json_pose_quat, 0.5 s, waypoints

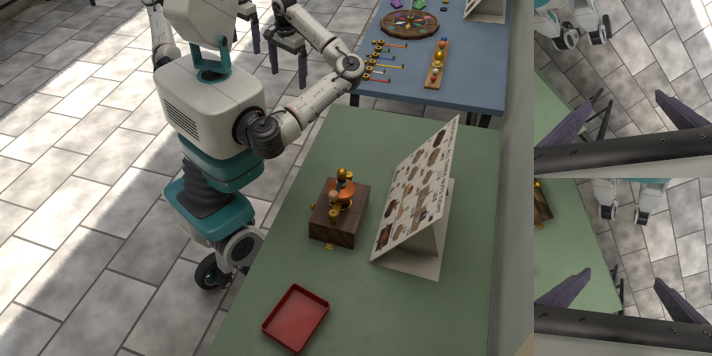R 371 23 271, 0 0 -100, 0 100 0, 128. L 400 293 289, 0 0 -100, 0 100 0, 128. Base. Camera -490 -956 1093, 42 57 -71, 75 -66 -8
{"right": {"position": [0.371, 0.023, 0.271], "rotation": [0.000, 0.000, 1.000, 0.000], "gripper": 0.128}, "left": {"position": [0.400, 0.293, 0.289], "rotation": [0.001, 0.001, -1.000, 0.001], "gripper": 0.128}, "base": [0.000, 0.000, 0.000]}

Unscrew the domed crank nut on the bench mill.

{"right": {"position": [0.372, 0.022, 0.271]}, "left": {"position": [0.401, 0.292, 0.288]}, "base": [0.001, 0.000, -0.173]}
